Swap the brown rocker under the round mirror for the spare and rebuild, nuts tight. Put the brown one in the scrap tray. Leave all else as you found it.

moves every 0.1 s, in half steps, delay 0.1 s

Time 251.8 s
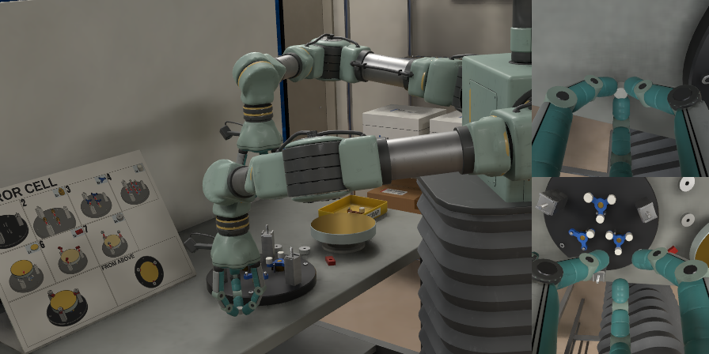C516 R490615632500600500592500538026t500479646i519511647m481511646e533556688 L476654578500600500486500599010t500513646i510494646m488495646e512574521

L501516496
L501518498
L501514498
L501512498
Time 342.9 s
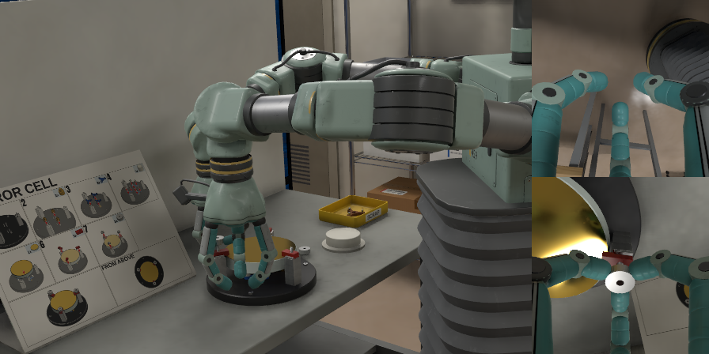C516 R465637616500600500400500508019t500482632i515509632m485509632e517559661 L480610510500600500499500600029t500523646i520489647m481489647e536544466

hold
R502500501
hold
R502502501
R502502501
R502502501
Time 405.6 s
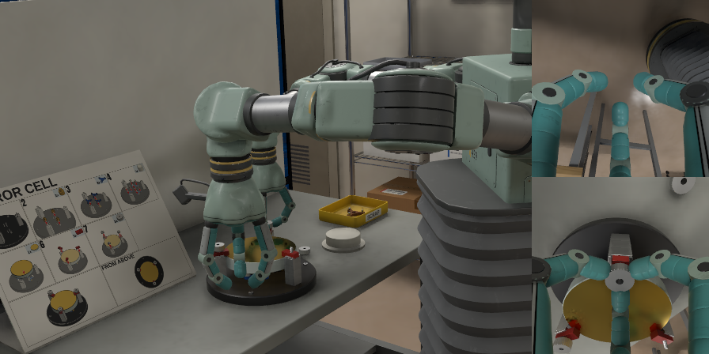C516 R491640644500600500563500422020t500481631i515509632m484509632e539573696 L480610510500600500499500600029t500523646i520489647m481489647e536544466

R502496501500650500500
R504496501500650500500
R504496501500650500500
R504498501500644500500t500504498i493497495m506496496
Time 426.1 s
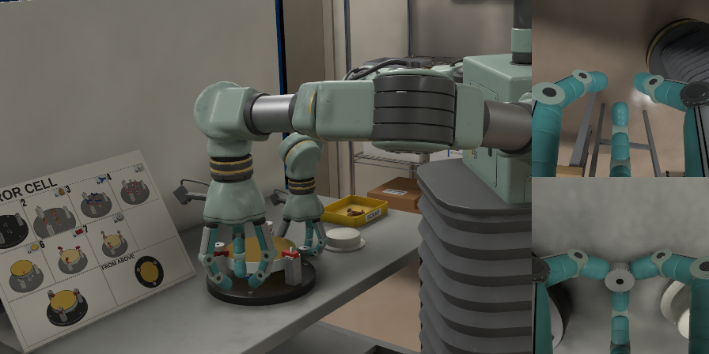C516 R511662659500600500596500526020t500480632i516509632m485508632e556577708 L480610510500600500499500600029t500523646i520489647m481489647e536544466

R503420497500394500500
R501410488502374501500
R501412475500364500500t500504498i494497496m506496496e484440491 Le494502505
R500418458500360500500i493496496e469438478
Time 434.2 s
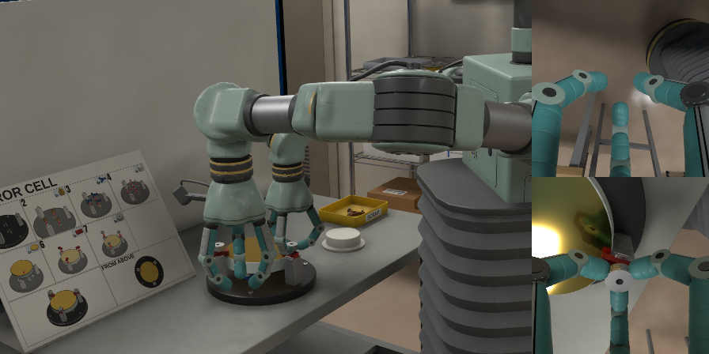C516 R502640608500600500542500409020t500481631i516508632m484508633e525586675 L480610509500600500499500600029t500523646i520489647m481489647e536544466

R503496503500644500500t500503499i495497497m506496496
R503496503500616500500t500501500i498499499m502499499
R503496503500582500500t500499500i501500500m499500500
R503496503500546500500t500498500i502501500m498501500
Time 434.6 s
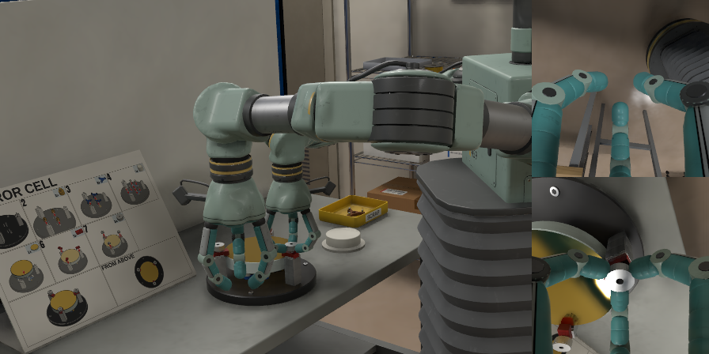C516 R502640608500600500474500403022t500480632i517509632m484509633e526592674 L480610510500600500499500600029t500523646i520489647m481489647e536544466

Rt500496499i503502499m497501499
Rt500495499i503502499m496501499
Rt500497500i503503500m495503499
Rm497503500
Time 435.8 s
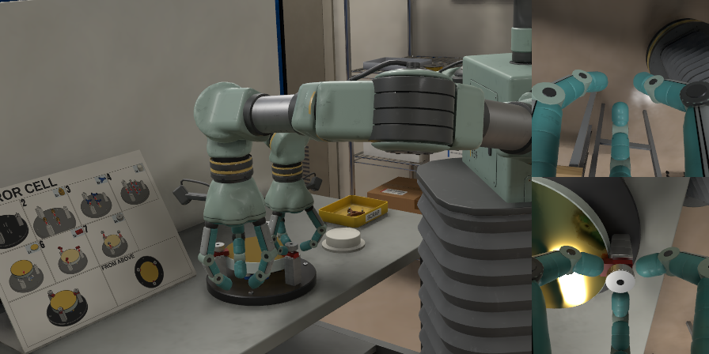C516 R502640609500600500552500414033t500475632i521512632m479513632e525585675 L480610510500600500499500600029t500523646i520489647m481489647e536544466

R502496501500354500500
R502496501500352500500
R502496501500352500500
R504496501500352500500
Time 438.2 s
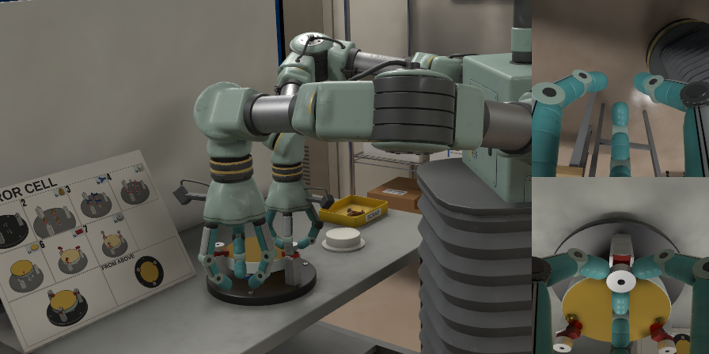C516 R502640609500600500408500460023t500481632i517510632m483510632e522552670 L480610510500600500499500600029t500523646i520489647m481489647e536544466

Rt500498500i501500500m504497500
Rt500500499i498498498m503499498
Rt500503498i494496496m505497496
R504498501500508500500t500502498i496497497m503498497
R504498501500546500500t500502499i496497498
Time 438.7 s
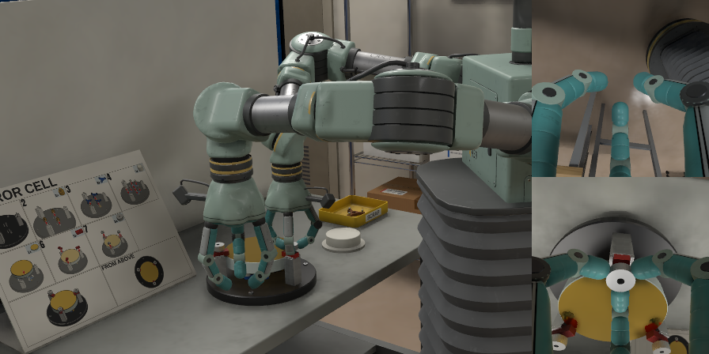C516 R502640609500600500409500459021t500481632i516510632m484509632e522552670 L480610510500600500499500600029t500523646i520489647m481489647e536544466

R504496501500590500500i495497497m504498497
R504496501500626500500t500503499i494497497m505497497
R504496501500644500500
R504496501500648500500t500504498i493497496m506496496
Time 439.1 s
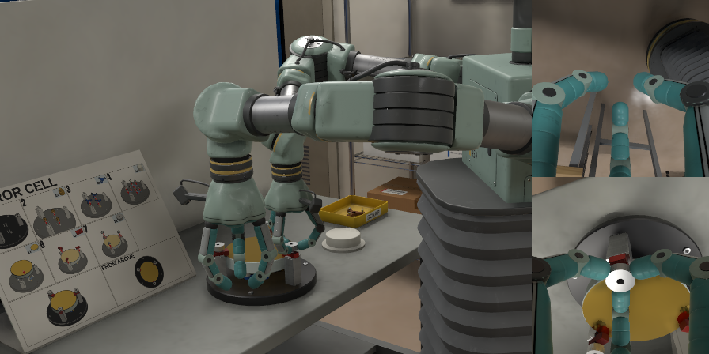C516 R502640609501600500401500516021t500481632i516509632m484510632e522555671 L480610510500600500499500600029t500523646i520489647m481489647e536544466

R504496501500650500500i492497496m506495496
R504496501500650500500t500505497i491497495m507495495
R504496501500650500500
R504496501502650501500
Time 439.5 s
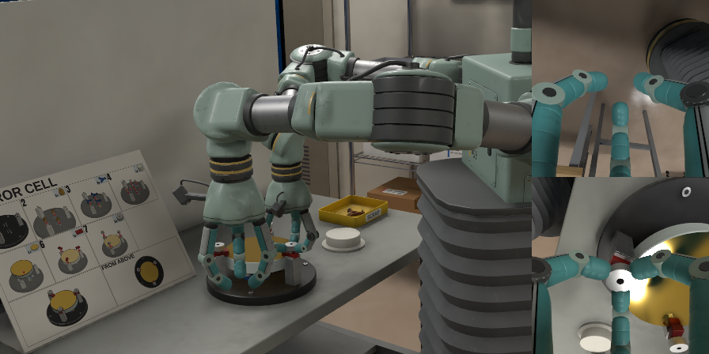C516 R502640609501600500446501584020t500482632i516509632m485509632e522560673 L480610510500600500499500600029t500523646i520489647m481489647e536544466

R504496501502650501500
R502496501502650501500
R502496501499650502500e501542504
R502496501499648502500
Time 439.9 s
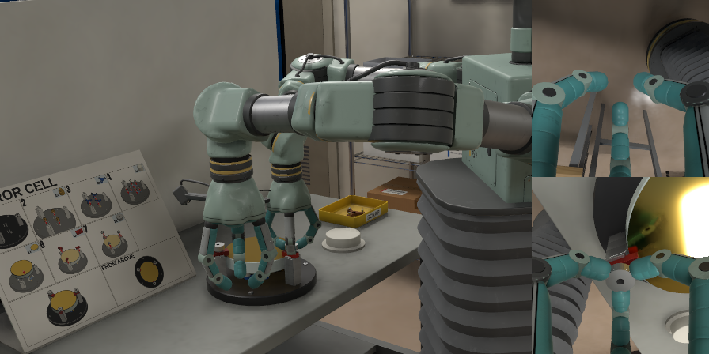C516 R502640609501600500526500596020t500482632i516509632m485509632e523566674 L480610510500600500499500600029t500523646i520489647m481489647e536544466

R502496501499648502500
R504496501500648500500
R504496501500650500500
R504496501500650500500
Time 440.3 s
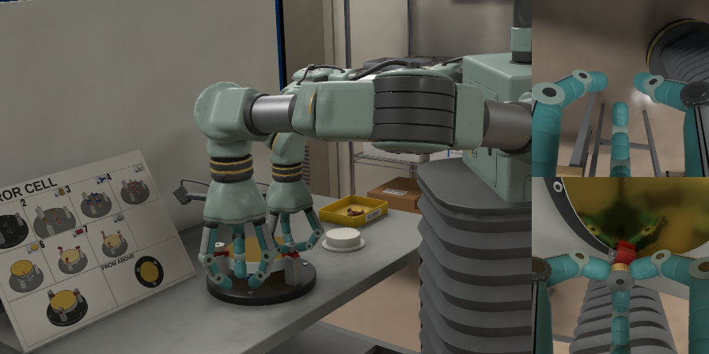C516 R502640609500600500589500546020t500482632i516509632m485509632e523572675 L480610510500600500499500600029t500523646i520489647m481489647e536544466

R504496501500650500500
R504496501500650500500
R504496501500650500500
R502496501501650498500
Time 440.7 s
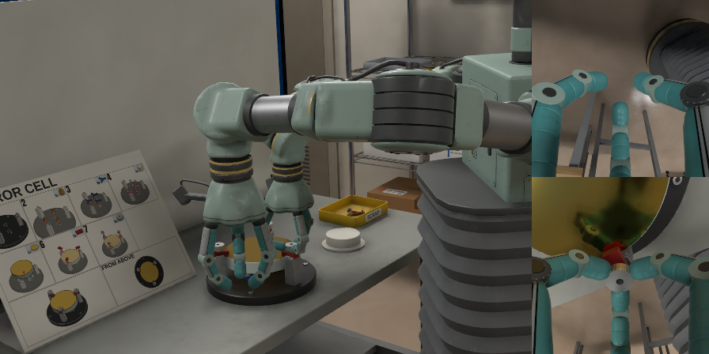C516 R502640609500600500593500464020t500482632i515509632m484509632e524579676 L480610510500600500499500600029t500523646i520489647m481489647e536544466

R502496501501650498500
R502496501500650500500
R501496502500648500500
R501496502500648500500i491498495m507495496
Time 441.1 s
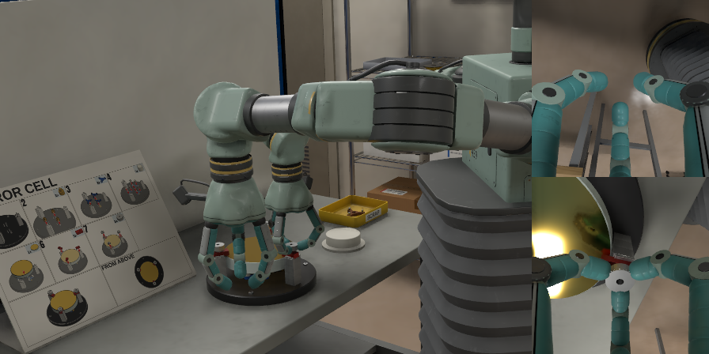C516 R502640608500600500536500407020t500482632i515509632m484509632e525586675 L480610510500600500499500600029t500523646i520489647m481489647e536544466

R503496503500644500500t500503498i493498496m505496497
R503496503502616501500t500501500i498499499m502498499
R504496501502582501500t500499500i501500500m499500500
R504496501500546500500t500497500i502500500m499501500
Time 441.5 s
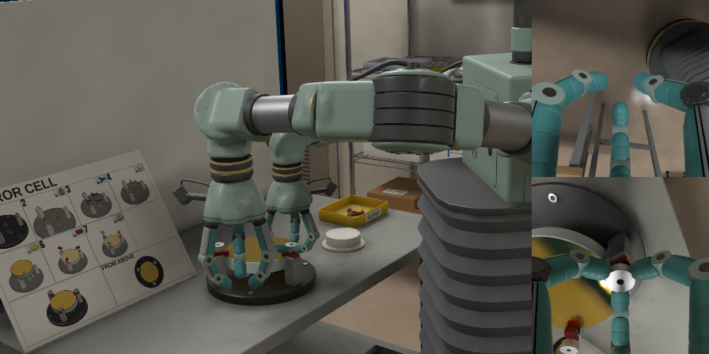C516 R502640609500600500464500407022t500481632i516510633m483510633e526591674 L480610510500600500499500600029t500523646i520489647m481489647e536544466

Rt500496499i503501499m497501499
Rt500495499i503502499m497502499
Rt500496500i504502500m496502499
Rt500498501i503502501m497502500
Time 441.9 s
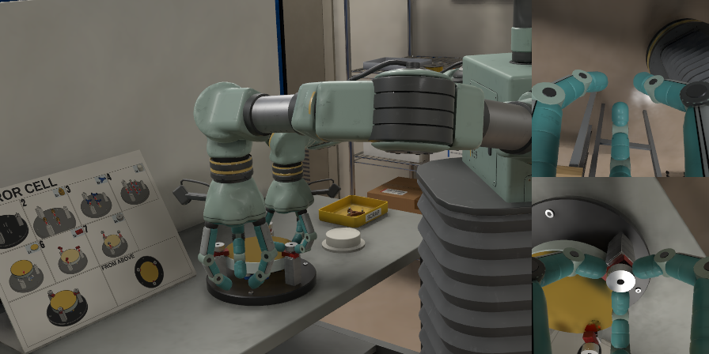C516 R503640609500600500459500409030t500476631i519511632m480512632e526592674 L480610510500600500499500600029t500523646i520489647m481489647e536544466

Rm498501501
R502498501500474500500
R502500501500430500500
R502500501500388500500e493472502
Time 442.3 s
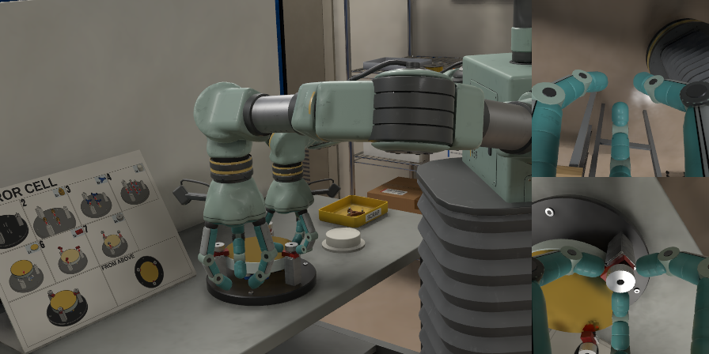C516 R502640609500600500471500404033t500475632i521512633m478513633e526591674 L480610510500600500499500600029t500523646i520489647m481489647e536544466

R502498501500364500500
R502498501500354500500
R502496501500352500500
R502496501500350500500
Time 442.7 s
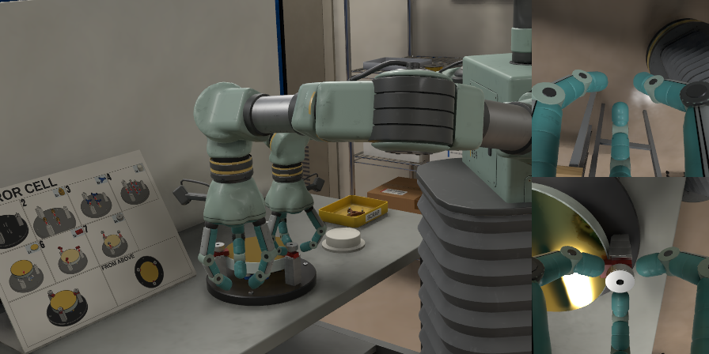C516 R502640609500600500547500412033t500475632i521512633m478513633e525585675 L480610510500600500499500600029t500523646i520489647m481489647e536544466

R502496501500350500500
R502496501500350500500
R502498501500352500500
R502498501500352500500
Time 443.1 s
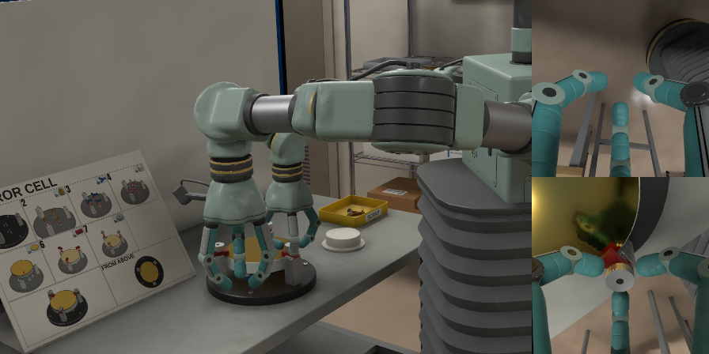C516 R502640609500600501597500476033t500475632i521512633m478513633e524577675 L480610510500600500499500600029t500523646i520489647m481489647e536544466

R504498501498352499500
R504498501498350499500
R504498501500350500500
R502496501500350500500
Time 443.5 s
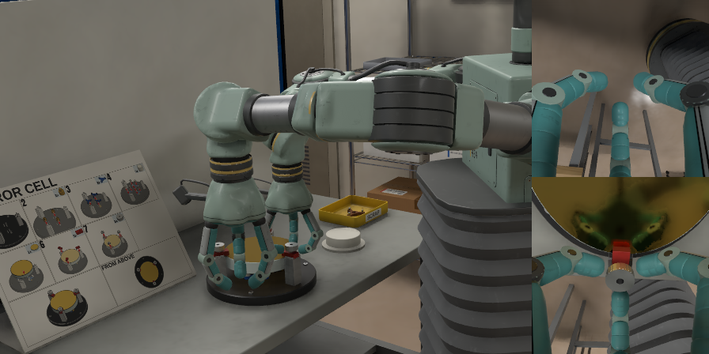C516 R502640609500600500583500556033t500475632i521512633m478513633e523571675 L480610510500600500499500600029t500523646i520489647m481489647e536544466

R502496501500352500500
R502496501500352500500
R502498501500352500500
R504498501500350500500
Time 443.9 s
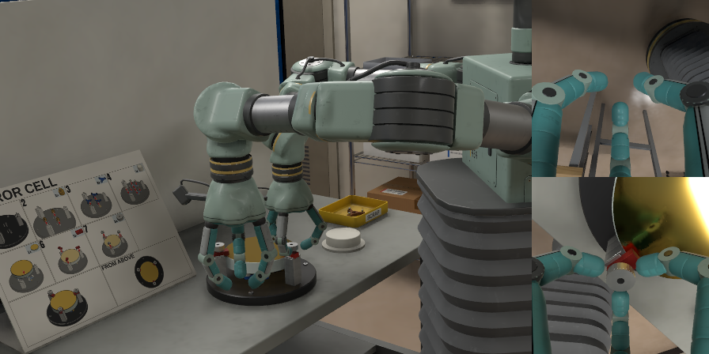C516 R502640608500600500515500599033t500475632i521512633m478513633e522564674 L480610510500600500499500600029t500523646i520489647m481489647e536544466

R503498503500350500500
R503498503500350500500
R502496501500350500500
R502496499500352500500
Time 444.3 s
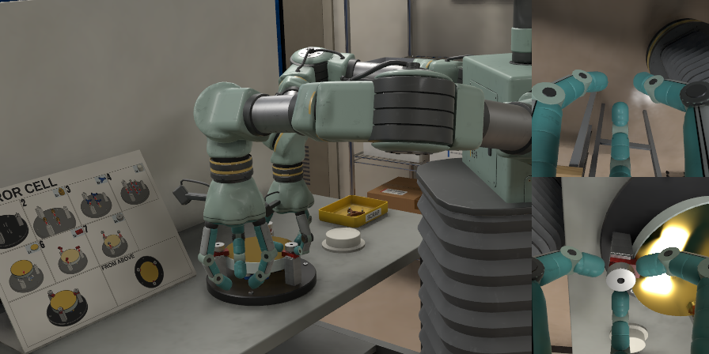C516 R502640609500600500436500577033t500475632i521512633m478513633e522559673 L480610510500600500499500600029t500523646i520489647m481489647e536544466

R502496501501352498500
R501498502501352498500
R501498502500350500500
R502498501498368499500t500505500i496497500m504497500
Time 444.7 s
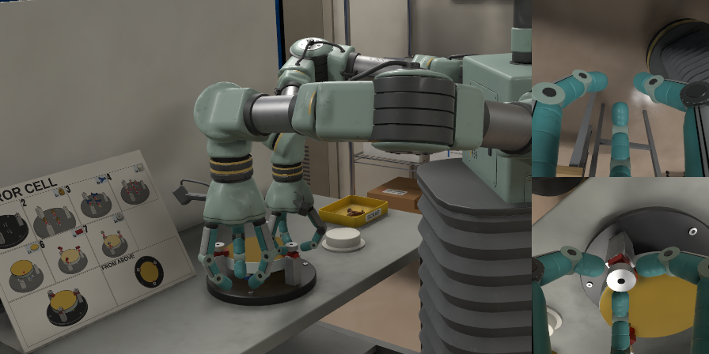C516 R502640609500600500400500504033t500475632i521512633m478513633e522554671 L480610510500600500499500600029t500523646i520489647m481489647e536544466

R502498501498400499500
R504498501500438500500t500505500i496497500m505497500
R502498501500468500500t500503501i495498500m505498500
Rt500503501i499500500m505498500
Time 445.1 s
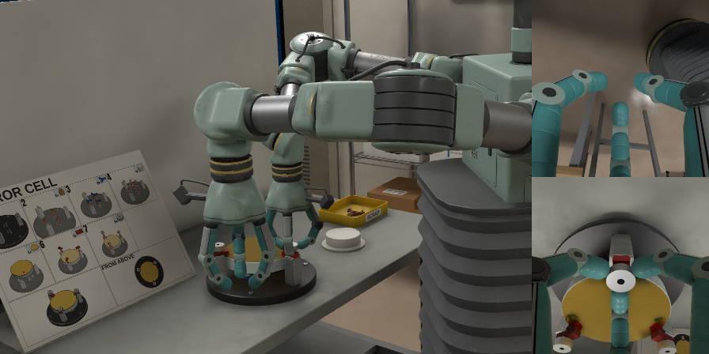C516 R502640609500600500408500460023t500481633i517510633m482510633e522552670 L480610510500600500499500600029t500523646i520489647m481489647e536544466

Rt500499499i498499498m502499498
Rt500502497i495497496m505497496
Rt500504496i492495494m508496494
R504498501500508500500t500503498i494496496m506497496
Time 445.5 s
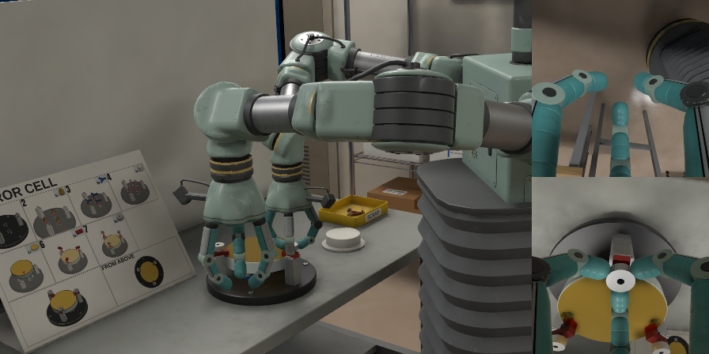C516 R502640609500600500409500458021t500481631i516509632m483509632e522552670 L480610510500600500499500600029t500523646i520489647m481489647e536544466

R503496503500548500500
R503496503500592500500
R503496503500628500500i494497497
R503498503500644500500t500503498i493497496m506496496
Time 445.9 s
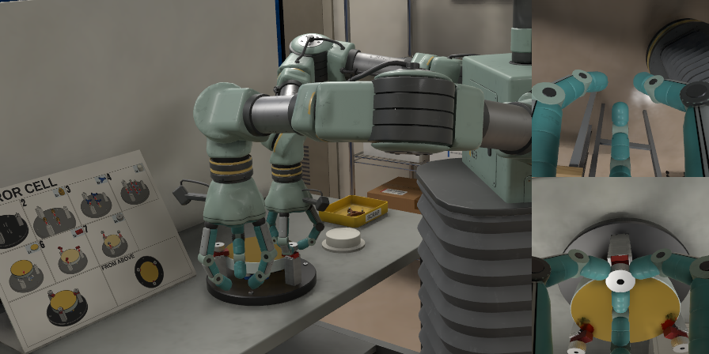C516 R502640609500600500400500496021t500481631i517508632m484510632e522554671 L480610510500600500499500600029t500523646i520489647m481489647e536544466

R504498501500648500500t500504498i492497496m507495496
R504498501500648500500i491496495m507495495
R504496501500650500500
R504496501502650501500
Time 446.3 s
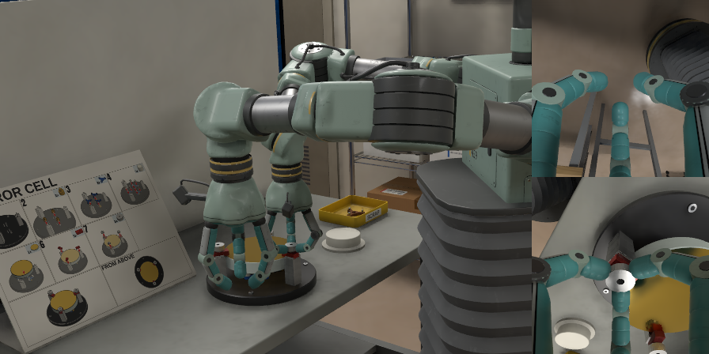C516 R502640609501600500429501571020t500481631i517508632m485509632e522559673 L480610510500600500499500600029t500523646i520489647m481489647e536544466

R504496501502650501500m506495496
R504494501502650501500i491497496
R504496501499650502500
R504496501499650502500
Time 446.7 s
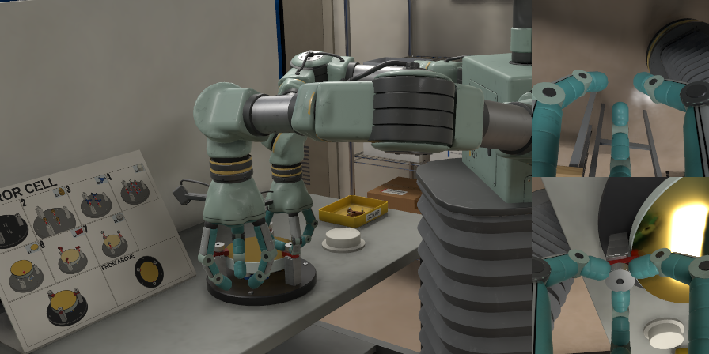C516 R502640609500600500506500600020t500481632i517508632m485509632e523564674 L480610510500600500499500600029t500523646i520489647m481489647e536544466

R504498501500648500500
R502498501500648500500
R502498501500650500500
R502496501500650500500
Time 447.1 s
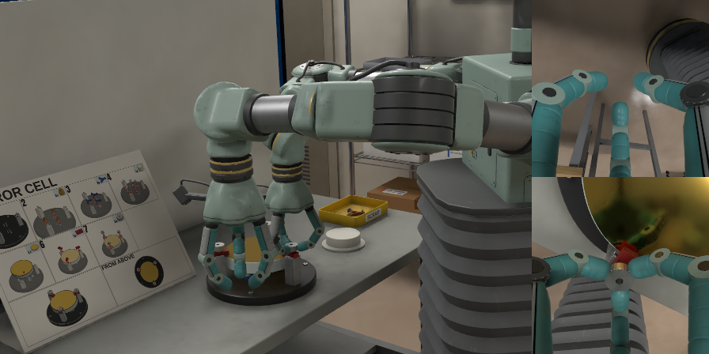C516 R502640609500600500578500563020t500481632i516507632m485509632e523570675 L480610510500600500499500600029t500523646i520489647m481489647e536544466

R502496501500650500500e502548499
R502496501500650500500t500505497i492498495m506494495
R502498501500650500500
R501498502502650501500
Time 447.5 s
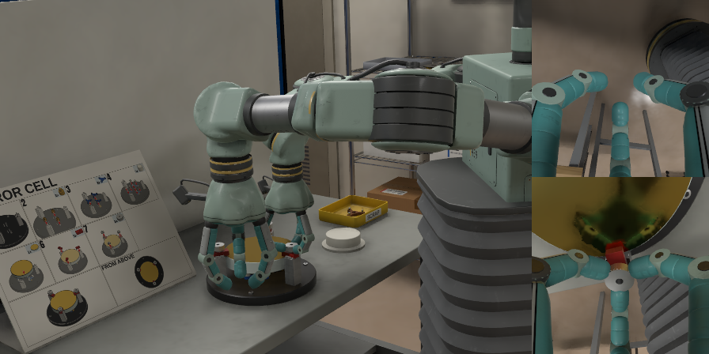C516 R502640609500600500599500484020t500481631i516508632m484508632e524577676 L480610510500600500499500600029t500523646i520489647m481489647e536544466

R502496501500648500500
R504496501500648500500
R504496501500648500500
R501498502500650500500
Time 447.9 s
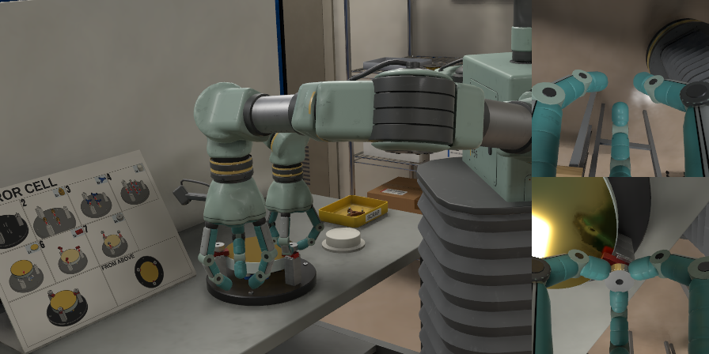C516 R502640609500600500555500416020t500481631i515508632m483508632e525584675 L480610510500600500499500600029t500523646i520489647m481489647e536544466

R501496502500650500500
R503496503500644500500t500503498i495497497m506496496
R504496501500616500500t500501499i498499499m502499499
R504498501500582500500t500499500i501500500m499500500
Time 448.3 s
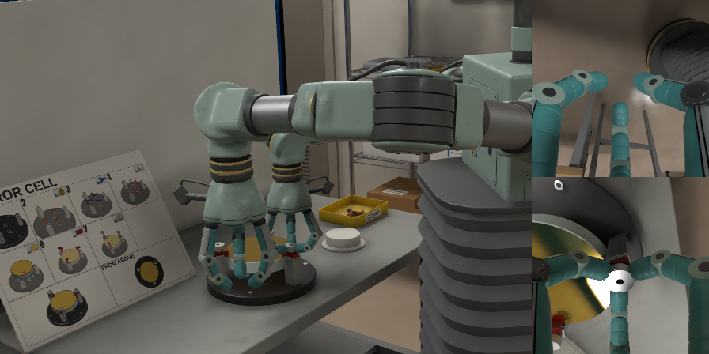C516 R502640608500600500478500402021t500481631i516509632m483509632e526591674 L480610510500600500499500600029t500523646i520489647m481489647e536544466

R504498501500546500500t500498500i501501500m498500500
Rt500496500i502502500m497501500
Rt500495500i503503500m496501500
Rt500497500
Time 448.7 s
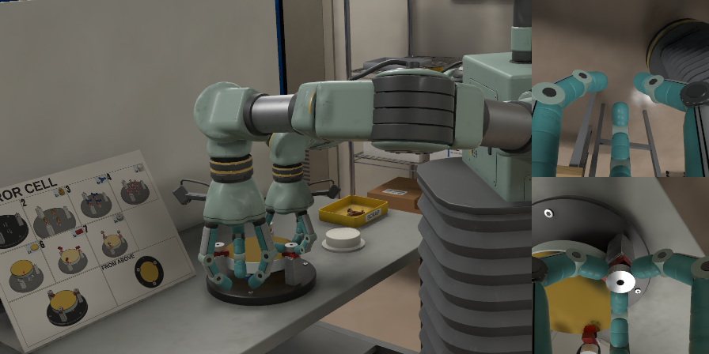C516 R503640609500600500459500409027t500477631i518510632m480510633e526593674 L480610510500600500499500600029t500523646i520489647m481489647e536544466

Ri503502500m498502500
Rt500499501
R502496501500474500500i502501500
R502496501500430500500m500501500
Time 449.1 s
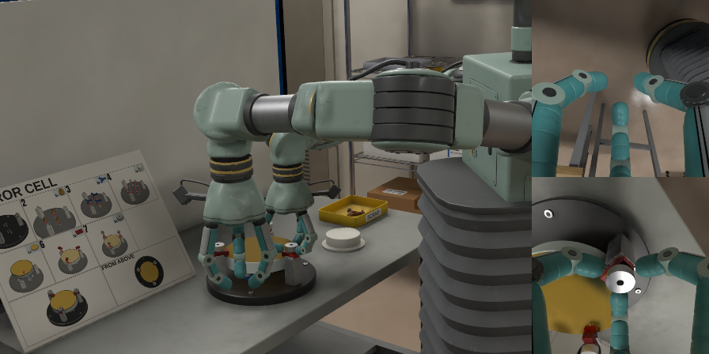C516 R503640608500600500461500408033t500475632i521512632m478512633e526592674 L480610510500600500499500600029t500523646i520489647m481489647e536544466

R501496502500388500500
R501496502500364500500
R501496502500354500500
R502496501500352500500
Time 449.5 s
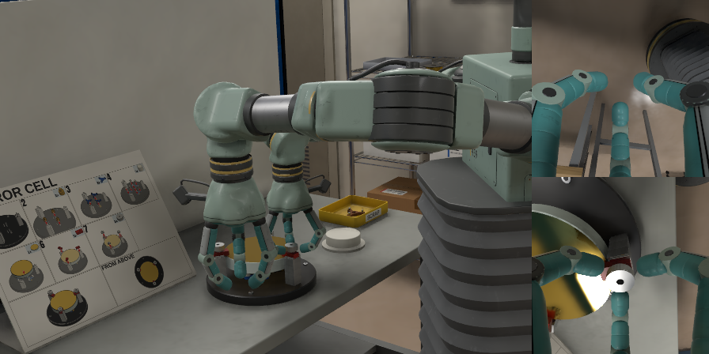C516 R502640609500600500527500404033t500475632i522513632m479512633e525586675 L480610510500600500499500600029t500523646i520489647m481489647e536544466

R502496501500352500500
R502498499500352500500
R502498501500350500500
R502498501500350500500
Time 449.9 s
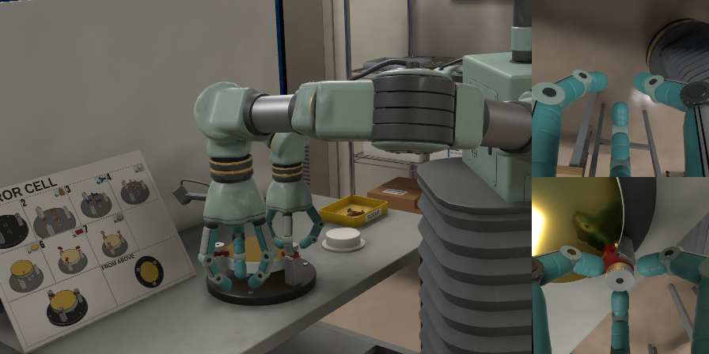C516 R502640609500600500590500456033t500475632i522513632m479512633e524578675 L480610510500600500499500600029t500523646i520489647m481489647e536544466

R502498501500350500500
R502498501500352500500
R504498501500352500500
R504498501498352499500
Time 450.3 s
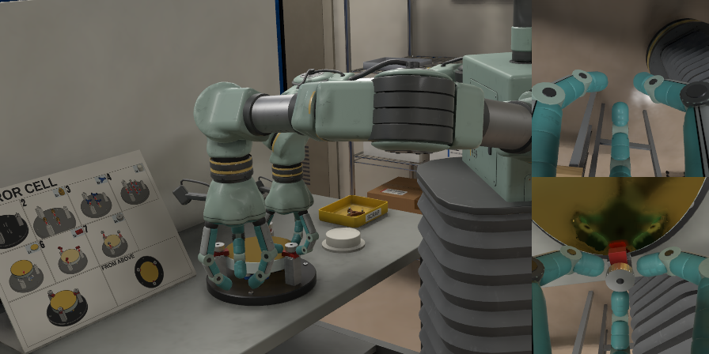C516 R502640609500600501593500537033t500475632i522513632m479512633e523572675 L480610510500600500499500600029t500523646i520489647m481489647e536544466

R504496499498350499500
R502496501498350499500
R502496501500350500500
R501496502500352500500
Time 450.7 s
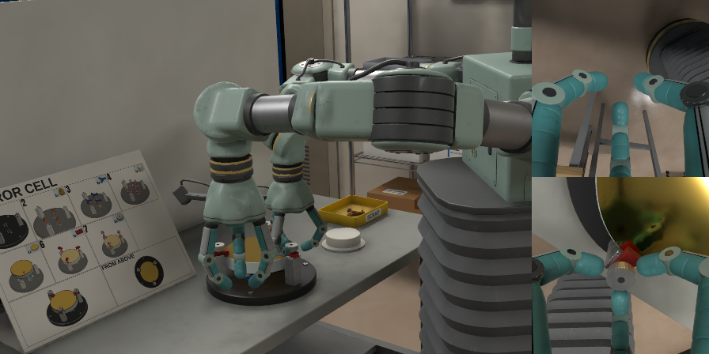C516 R502640608500600500534500594033t500475632i522513632m479512633e523566674 L480610510500600500499500600029t500523646i520489647m481489647e536544466

R502496501500352500500
R504498501500352500500
R504498501499350502500
R503500503499350502500
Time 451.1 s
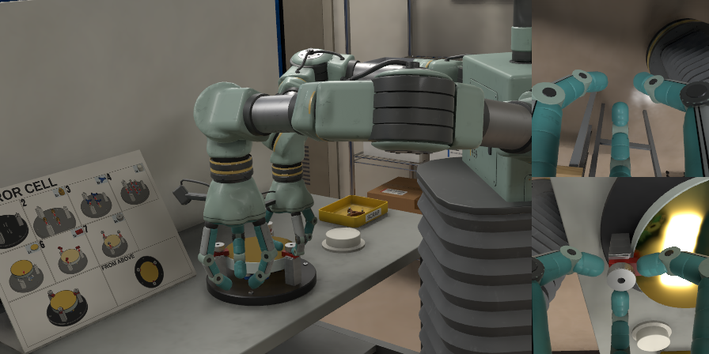C516 R502640608500600500454500589033t500475632i522513632m479512633e522560673 L480610510500600500499500600029t500523646i520489647m481489647e536544466

R501498502500350500500
R501498502500350500500
R502498501500350500500
R502498501500352500500
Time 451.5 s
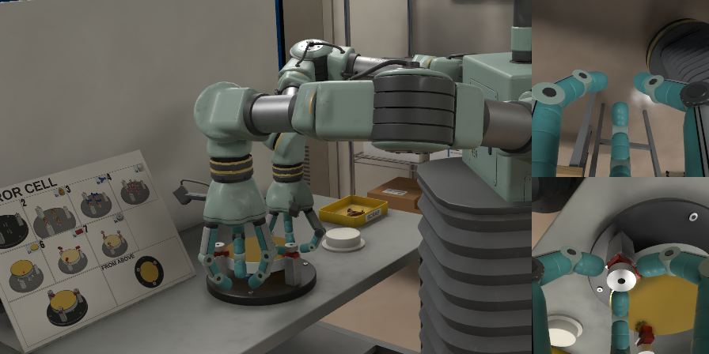C516 R502640609500600500403500525033t500475632i522513632m479512633e522555671 L480610510500600500499500600029t500523646i520489647m481489647e536544466

R502498501501370498500t500505500i496498500m504498500
R502498501500400500500
R502498501500438500500t500505500i496498500m504498500
R502498501500468500500t500503500i496497500m504498500
